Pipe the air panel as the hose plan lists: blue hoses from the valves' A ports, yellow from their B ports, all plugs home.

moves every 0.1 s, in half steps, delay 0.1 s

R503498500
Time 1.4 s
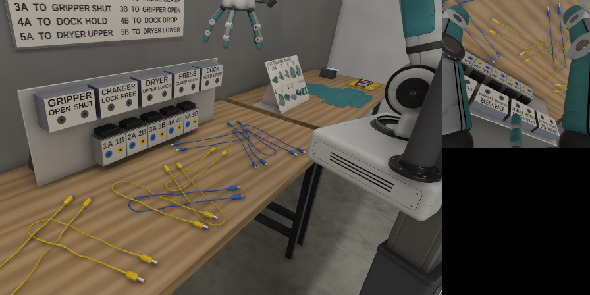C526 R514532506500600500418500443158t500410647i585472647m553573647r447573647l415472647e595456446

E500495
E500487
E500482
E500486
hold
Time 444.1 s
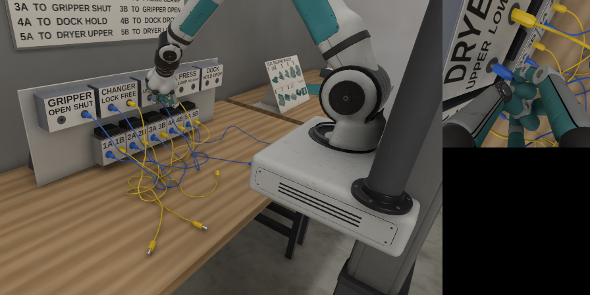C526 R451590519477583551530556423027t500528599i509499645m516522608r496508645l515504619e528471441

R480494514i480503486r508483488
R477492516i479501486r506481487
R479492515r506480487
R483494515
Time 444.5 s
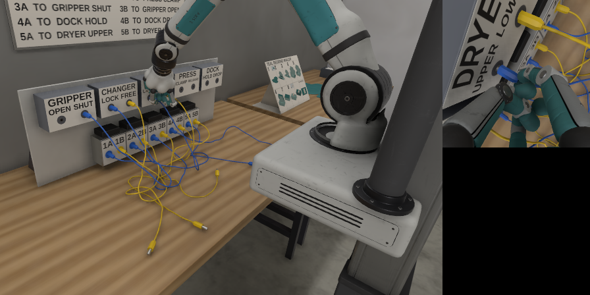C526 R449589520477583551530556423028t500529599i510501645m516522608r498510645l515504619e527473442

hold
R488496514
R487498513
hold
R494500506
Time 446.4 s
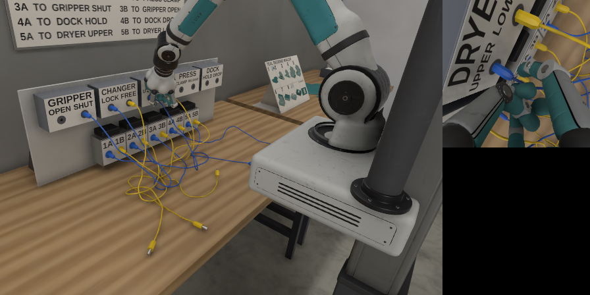C526 R451590519476582551530556423032t500529599i516495647m516522608r490513647l515504619e528471441

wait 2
R524494486
R546488468
R566482451502494499500
R578482439500484496500
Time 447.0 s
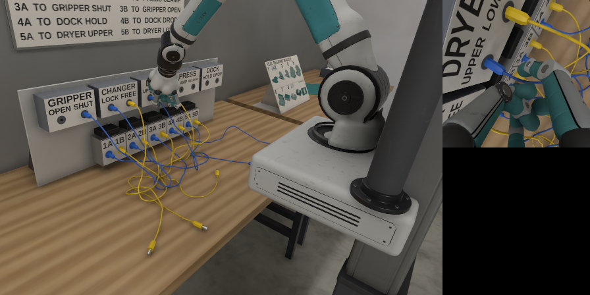C526 R459588513475582551532557424032t500529599i516495647m516522608r490513647l515504619e534465436

R575490427499472494500
R563504415499462491500
R539520406498454489500
R517532401497448490500
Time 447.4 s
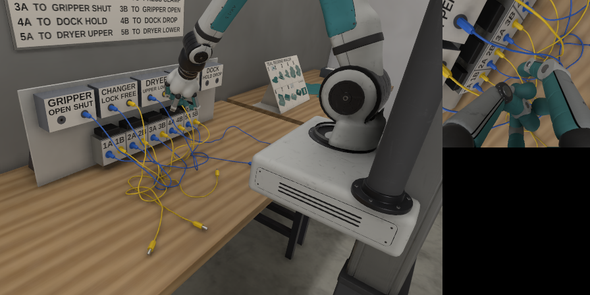C526 R472587497469584545551555433032t500529599i516495647m516522608r490513647l515504619e546458428

R507538400493444492500
R505542399491442493500
R503544400491440493500
R501544401490438495500
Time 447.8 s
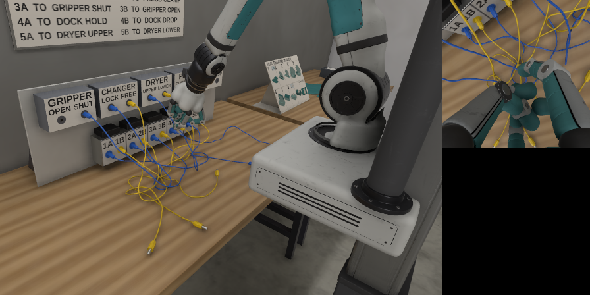C526 R473596474459587526577549459032t500528599i516495647m516522608r490513647l515504619e546457426

R501544401487438494500
R498542401485438495500
R498542401485438495500
R499540402484436496500
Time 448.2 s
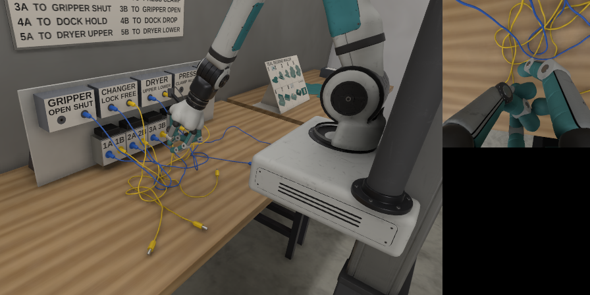C526 R472605451457590498590543495032t500529599i516495647m516522608r490513647l515504619e540460427

R498540403482436494500
R497542402482438494500
R497542402482440494500
R496542404485442495500
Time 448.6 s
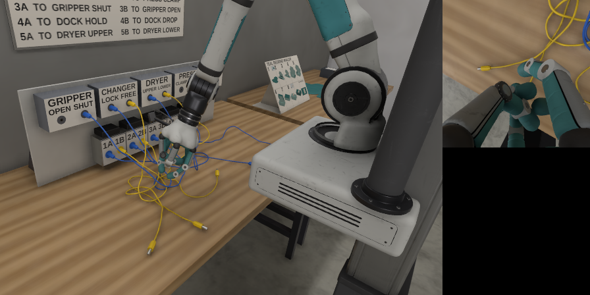C526 R472615429470590469586540532032t500528599i516495647m516522608r490513647l515504619e528467429

R495552414485446495500
R497564429486452492500
R499562459490468495500
R500550484493486497500
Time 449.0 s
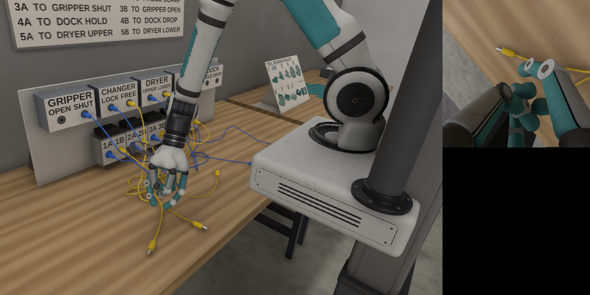C526 R472627411490587453570540559032t500529599i516495647m516522608r490513647l515504619e512479429

R501526497497496499500
hold
hold
hold
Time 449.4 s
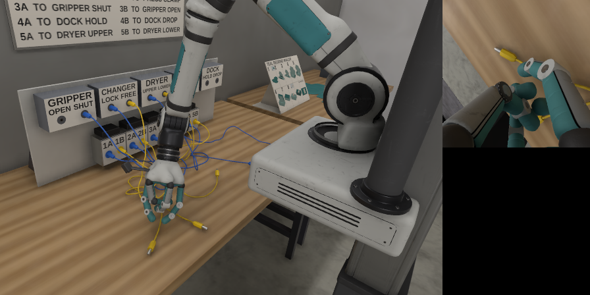C526 R472632410493587451569540561032t500528599i516495647m516522608r490513647l515504619e510482429

hold
hold
hold
R502498499
hold
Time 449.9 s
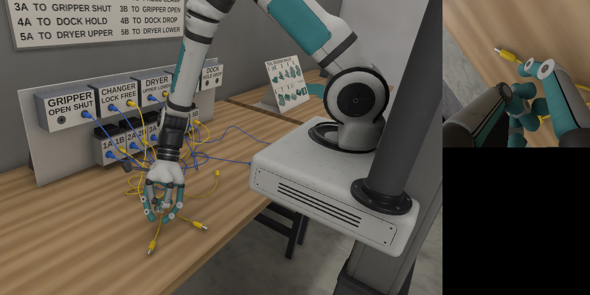C526 R471632410492587451569540560032t500529599i516495647m516522608r490513647l515504619e510482429

hold
hold
R500506488500498500500
R497514476500496500500
R497518467500494500500
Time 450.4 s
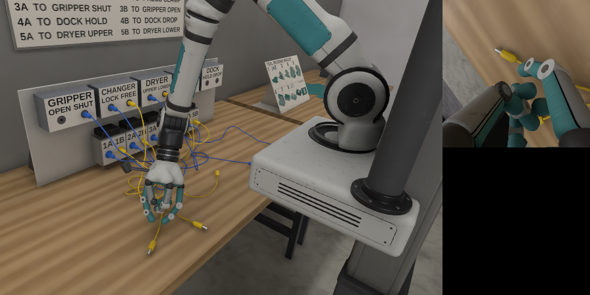C526 R471634407493587451568540562032t500528599i516495647m516522608r490513647l515504619e508483428

R495520465500494500500
R497522472
R499520479498498501500
R501518486498498501500
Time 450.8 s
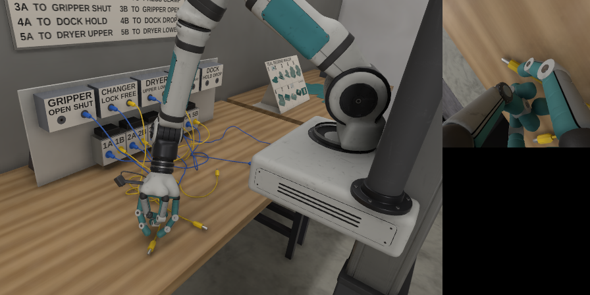C526 R470638401495587450566540563032t500529599i516495647m516522608r490513647l515504619e504488424

R501518490
R501516495
R503514498
R502508499
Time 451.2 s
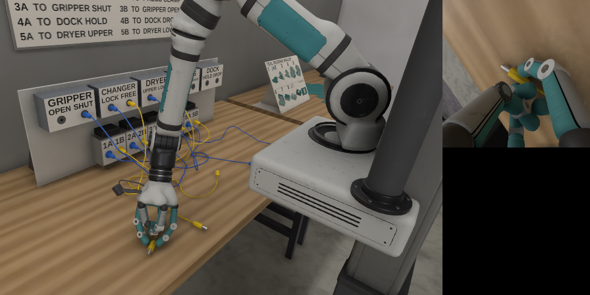C526 R470642399496586450565540564032t500528599i516495647m516522608r490513647l515504619e501491424

hold
hold
Ri490504498r507492498
Ri485506492r511487492
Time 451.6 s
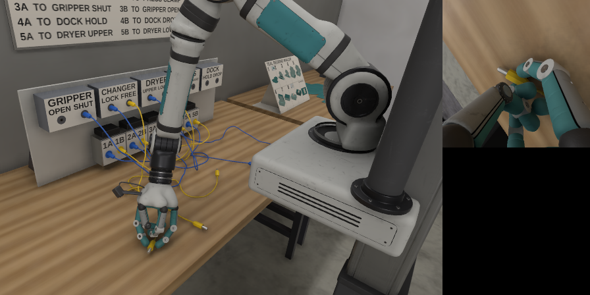C526 R469643399495586450565541564032t500529599i514495646m516522608r490512646l515504619e501491424

Ri487506493r510489493
Ri489507492r510492493
Ri490508493
hold
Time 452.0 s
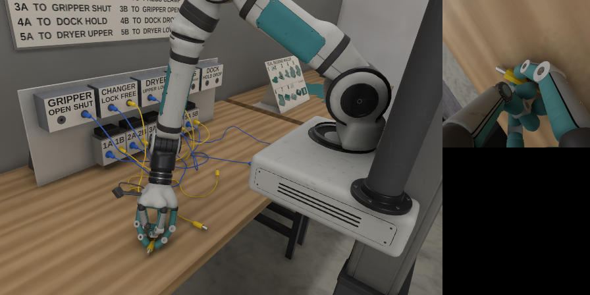C526 R469643399495586450565540564030t500529599i511494646m516522608r491509646l515504619e501491424

hold
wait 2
Ri482508487r513486487
Rr514485487
hold
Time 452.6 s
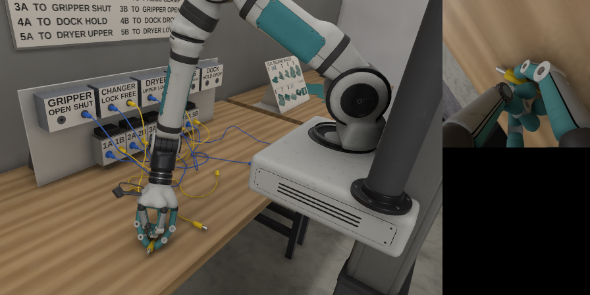C526 R469643399495586450566540564030t500529599i510493645m516522608r490507646l515504619e501491424

R503498501i483510488r514487488
hold
hold
Ri484510488
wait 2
R503496501
R503494501
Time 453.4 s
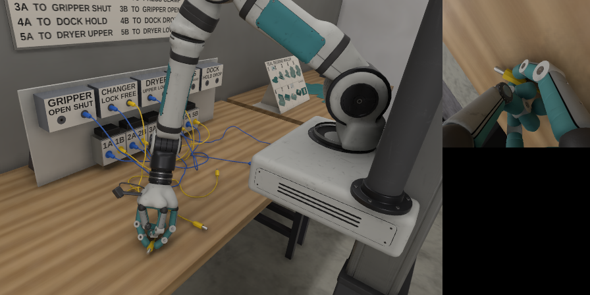C526 R470643399495586450566540564030t500529599i510493645m516522608r490507645l515504619e501491424

R503492501
R503488501
R502468499
R501444502502496503500
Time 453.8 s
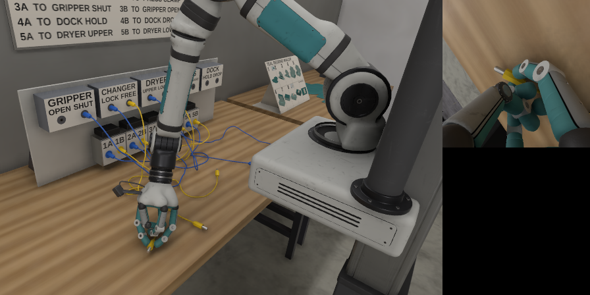C526 R470641399495586450566540564030t500529599i510493645m516522608r490507645l515504619e503488424

R506428510511480510500
R508426516516468516500
R504452511513476513500
hold
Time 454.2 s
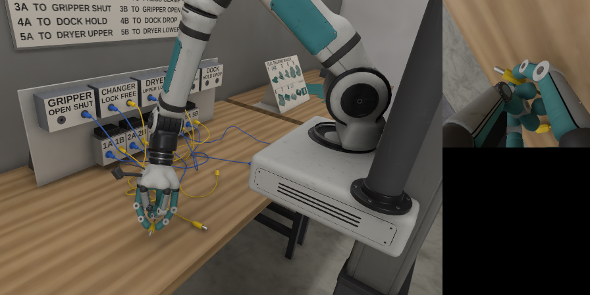C526 R470627401495590457551540576030t500529599i509493645m516522608r490507645l515504619e513476420

hold
hold
hold
R508476525511480510500
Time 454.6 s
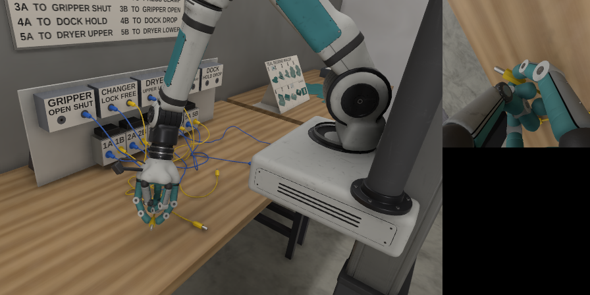C526 R470626402495590457550539577030t500529599i509493645m516522608r490507645l515504619e513476420

R512458556523458519500
R518456580532446523500
R520464595538440521500
R519470598539436518500
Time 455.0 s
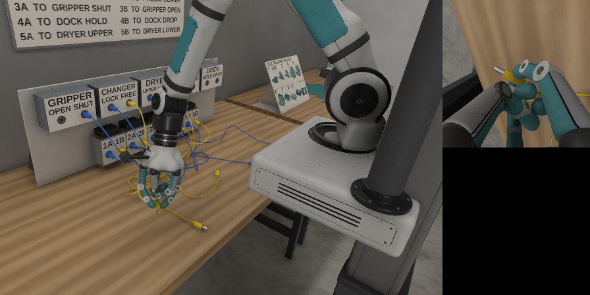C526 R473619415493596473517528594030t500528599i509493645m516522608r490507645l515504619e524467421

R520474595540434516500
R520474591539432514500
R519474589538432512500
R519474589538432510500
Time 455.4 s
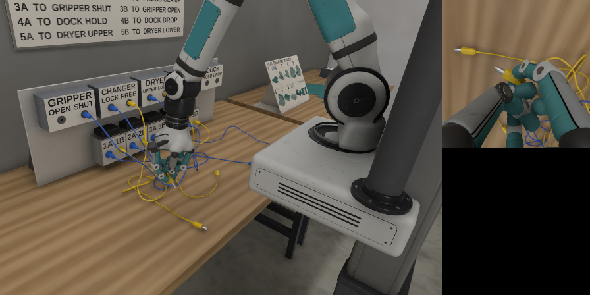C526 R476613439488599499460496591030t500529599i509493645m516522608r490507645l515504619e532462422

R520476588537430508500
R520476588537430508500
R520476588536432506500
R519476582534436503500
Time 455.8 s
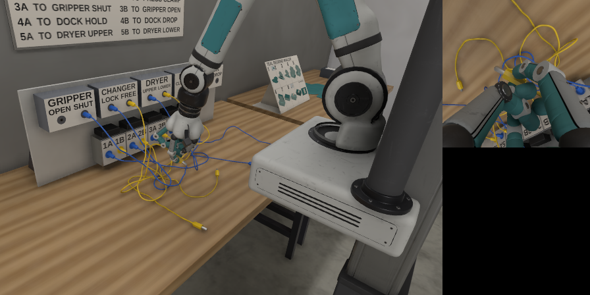C526 R479608456479597515425474560030t500528599i509493645m516522608r490507645l515504619e540459425

R517476579531440500500
R519474582531440500500
R520472588532438499500
R521472593531436498500
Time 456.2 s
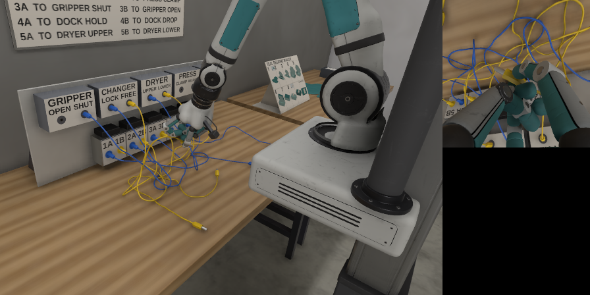C526 R483604474468591525407464512030t500529599i509493645m516522608r490507645l515504619e545458429

R519470594532438495500
R520470591532438495500
R519468594531436493500
R520470600533434489500
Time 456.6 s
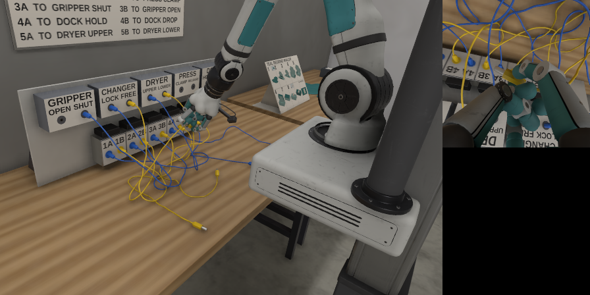C526 R486598494458586528414471459030t500528599i509493645m516522608r490507645l515504619e550459436

R522470603537430487500
R521470601536432486500
R521470604535434484500
R517470606535434481500
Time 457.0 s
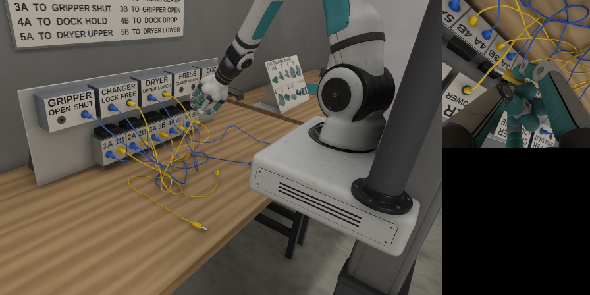C526 R490592517452584526445495416030t500529599i509493645m516522608r490507645l515504619e553462445

R506474604536434478500
R492480598535436477500
R463492590532438479500
R443500576528444481500
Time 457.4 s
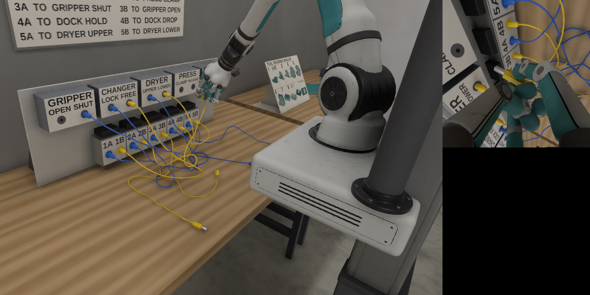C526 R489587540453585524494524403030t500529599i509493645m516522608r490507645l515504619e551469456

R442504556518466487500
R455502534509486495500
R479498515
hold
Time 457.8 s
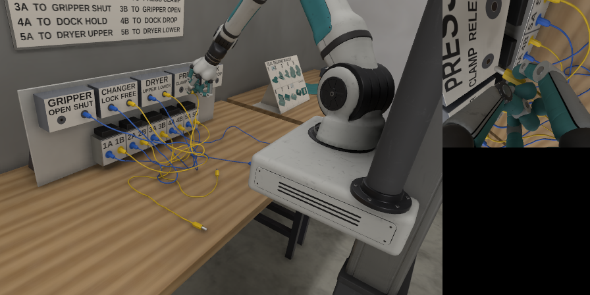C526 R478589551455586523519534408030t500529599i509493645m516522608r490507645l515504619e545476463

R502498496
hold
hold
hold
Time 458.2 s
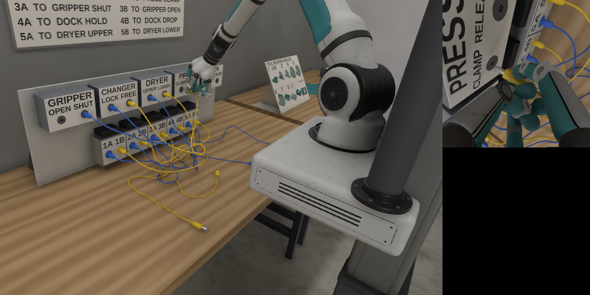C526 R478589551455586523518534408030t500528599i509493645m516522608r490507645l515504619e545476462

R501498497
hold
R501498497
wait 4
R500498500496498498500
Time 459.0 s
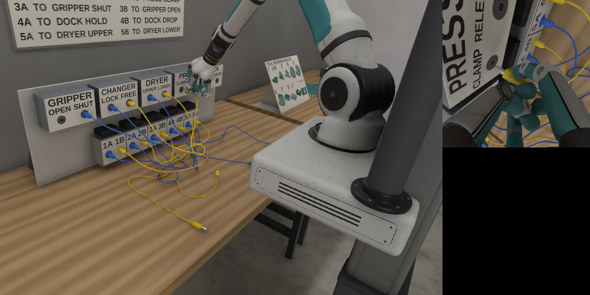C526 R478589551455586523518534408030t500529599i509493645m516522608r490507645l515504619e545476462

R497498502493496492500
R497500502492494491500
R497500502493494492500
R499498503496496493500
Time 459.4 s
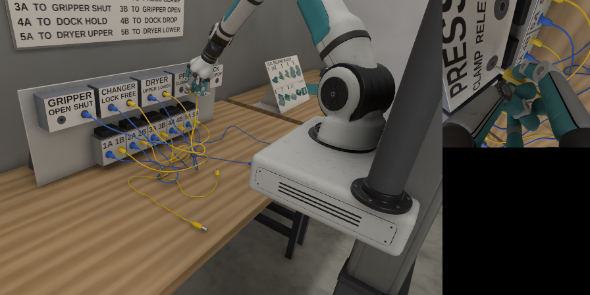C526 R477589551459589517523529407030t500528599i509493645m516522608r490507645l515504619e543479464

R501498502496498493500
R500498500494498494500
R498498501495496496500
R497498502497496495500
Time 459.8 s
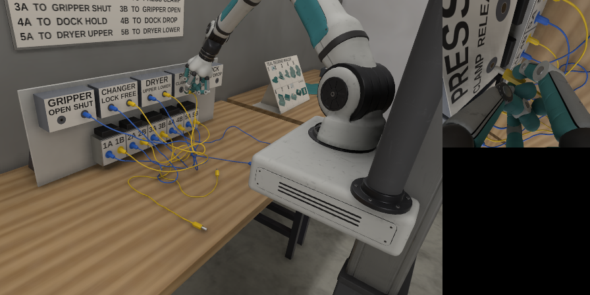C526 R477589552463592513526524407030t500529599i509493645m516522608r490507645l515504619e542481466

R498498501497498495500
R495498503498498497500
R492498507
hold
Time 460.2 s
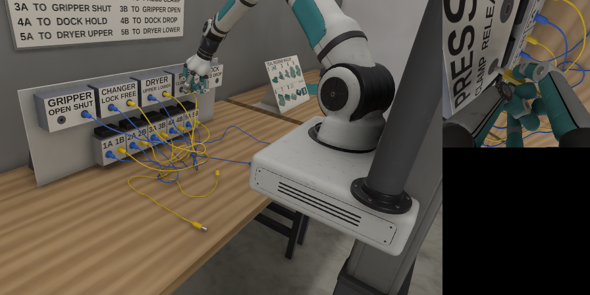C526 R475589553465593511529521407030t500528599i509493645m516522608r490507645l515504619e541483467

hold
hold
hold
Ri490507495r510494496
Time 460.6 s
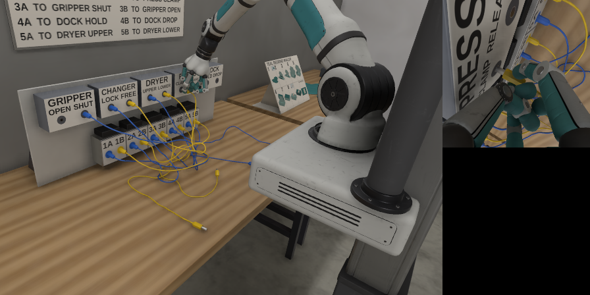C526 R475589553465593511529521407030t500529599i509493645m516522608r490507645l515504619e541483467

Ri482510487r515487487
hold
Rr516486486
hold
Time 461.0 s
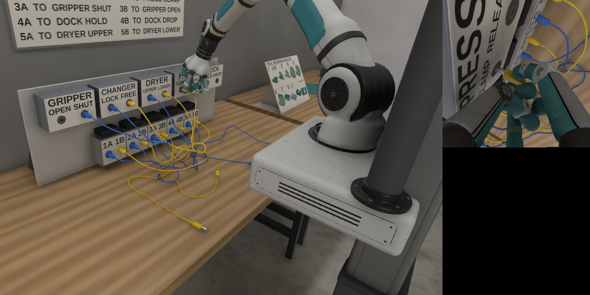C526 R475589553465593511529521407030t500529599i509493645m516522608r489507646l515504619e541483467

Ri483509487
hold
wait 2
R499498498500504500500
R498496501500508500500
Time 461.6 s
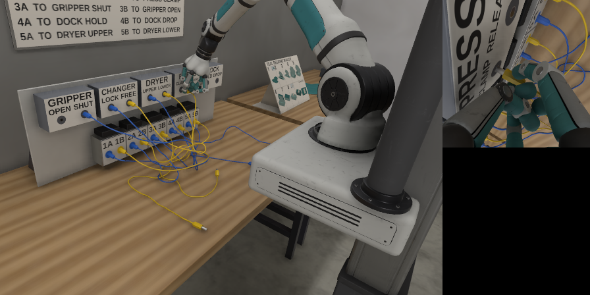C526 R475589553465593511529521407030t500529599i509493645m516522608r489507646l515504619e541483467

R490494506500510500500
R484494512500510500500
R486496511
R490498506
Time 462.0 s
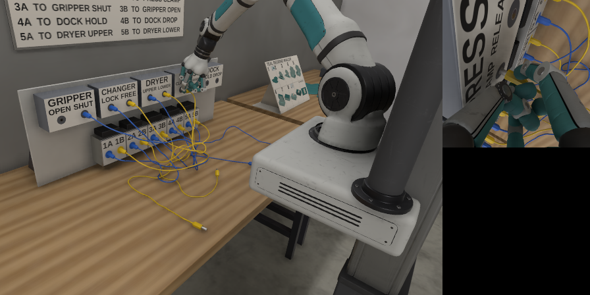C526 R473589555466593513522521405030t500528599i510495645m516522608r491509646l515504619e539484468

Rl501501498
R495498503l502500497
R500500500l502500495
R504502495l503500494
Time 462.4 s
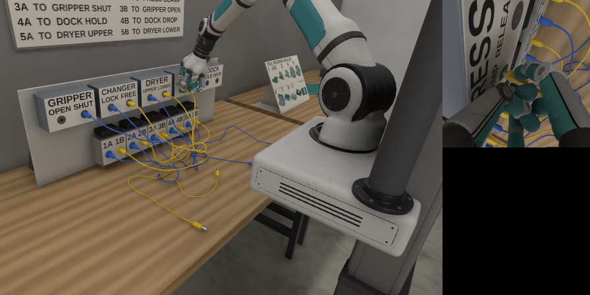C526 R473589555466593513522521405030t500529598i510495645m516522608r492510646l515505618e539484468

hold
Rl501500498
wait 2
Ri509497500r494508500l501501499
R502498499
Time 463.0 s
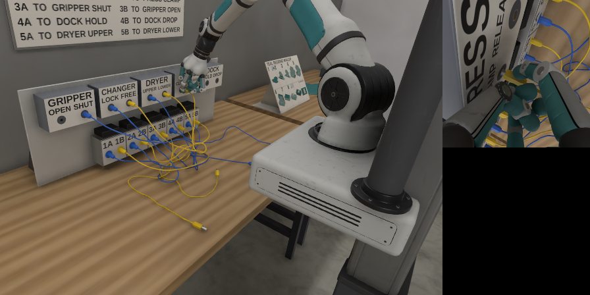C526 R473589554466593513522521405030t500529599i510494645m516522608r490508646l515505617e539484467

Ri510497500r494508500
Ri511497500r495508500
Ri504501501r500503501
Ri501502502r502500501
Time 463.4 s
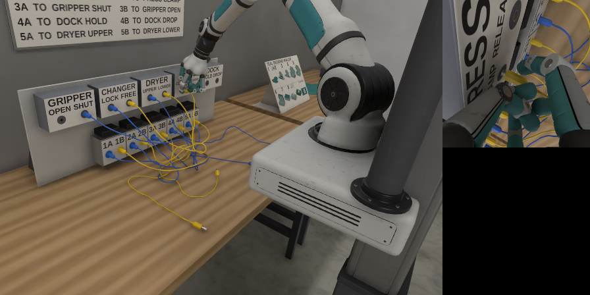C526 R473589554466593513522521405038t500529598i522490644m516522608r484518645l515505619e540484467

Ri498503502r503498501
Rr503498500
Rr502499500
hold
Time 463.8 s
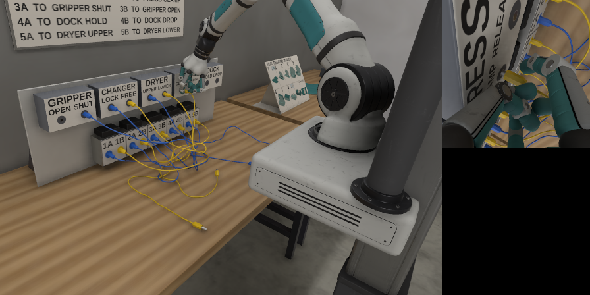C526 R473589554466593513522521405035t500529599i520493646m516522608r488516646l515505618e540484467

hold
R510500489505500509500
R518500484512500516500
R524500481515500517500
R520502483514500515500
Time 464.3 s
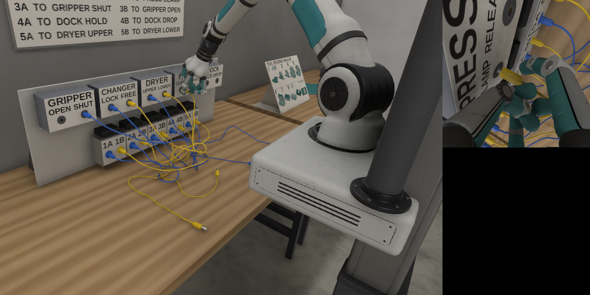C526 R475589552459589518520528406035t500529598i520493646m516522608r488516646l515505619e543479464

R513500490508500509500
hold
hold
R502500499
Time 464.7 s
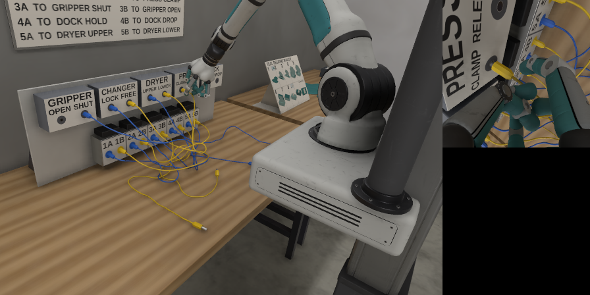C526 R477590551454586523519534408035t500529599i520493646m516522608r488516646l515505618e545477463

Ri490503500r506492500
Ri487504497r508489496
Ri486505495r509488495
Ri484505492r510487492
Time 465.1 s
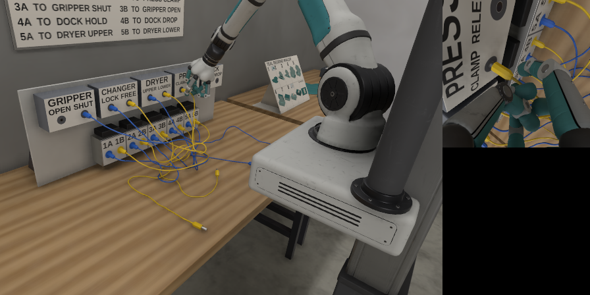C526 R477590551454586522519534408028t500529598i509497645m516522608r494508644l515505619e545477463

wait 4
Rl501500498
Ri490505493
hold
hold
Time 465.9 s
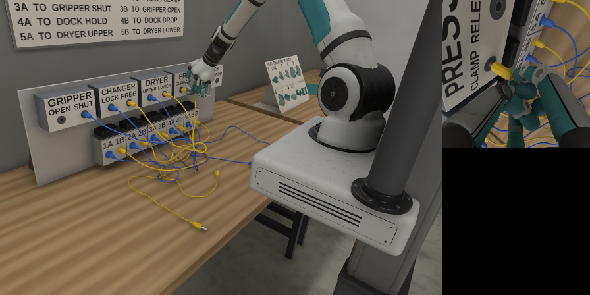C526 R478590551455586522519534408027t500529598i507496645m516522608r494506645l515504619e545477463

R493496504
R487494510
R484494512
R482494513
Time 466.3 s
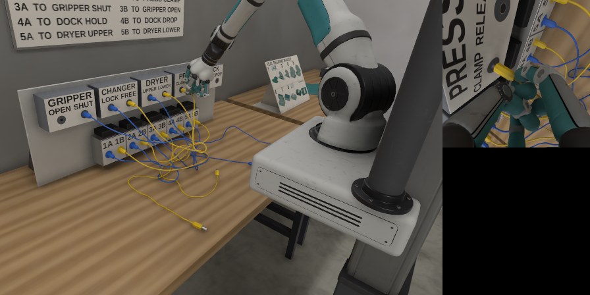C526 R476589552455586522519533408028t500529599i510499645m516522608r497509645l515504619e544478464

R480494514i482502488
R479494515i479500486r506480487
R482494516
R483494515
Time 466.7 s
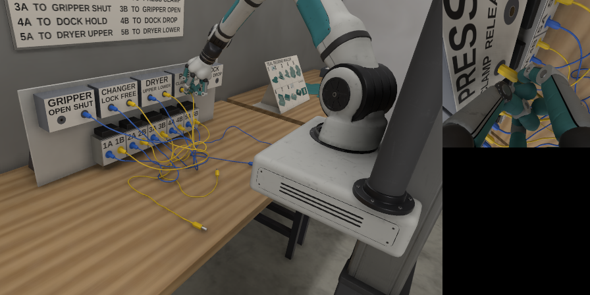C526 R474589553455587521519533407029t500529599i511501645m516522608r498511645l515504619e543480465

R487494513
R488496514r505479487
R487498513
R487498510
R495498503
R503500498
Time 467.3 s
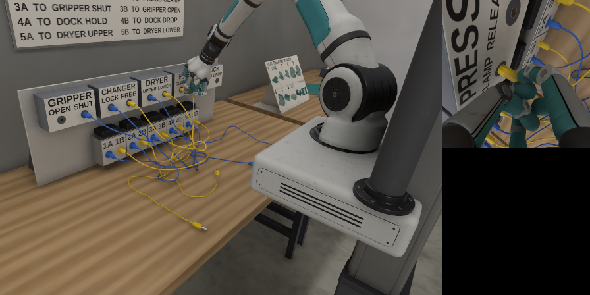C526 R474589553455587521519533407028t500529599i511500645m516522608r498510644l515504619e543479465

R507500496
R507498496
R503496498
hold
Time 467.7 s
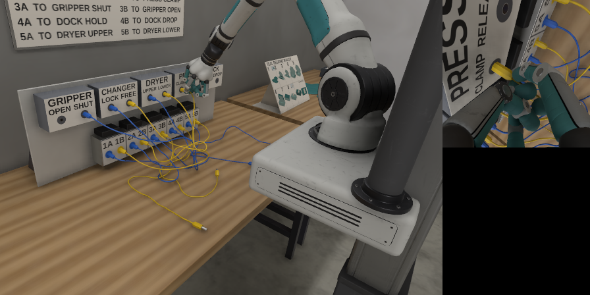C526 R476590552455586522519533408026t500529599i507495644m516522608r494504644l514504619e544478464

hold
Ri505502502r500504501
Ri509501503r497509503
hold
R502498499
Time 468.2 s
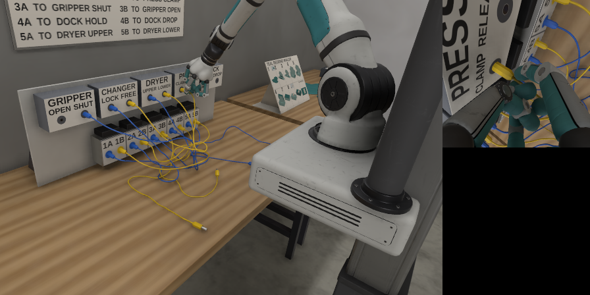C526 R476589552455586522519534408030t500529599i513496646m516522608r492511646l515504618e544478464

hold
hold
hold
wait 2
R520494483
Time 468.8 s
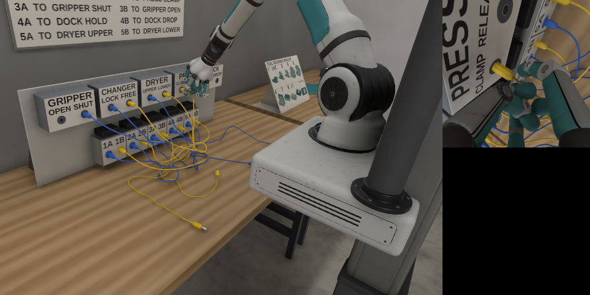C526 R476590552454586522519534408032t500529599i515495647m516522608r490513646l514504619e544478464

R543488467501504502500
R561482454499520505500
R570484446495536510500
R567490448492550514500
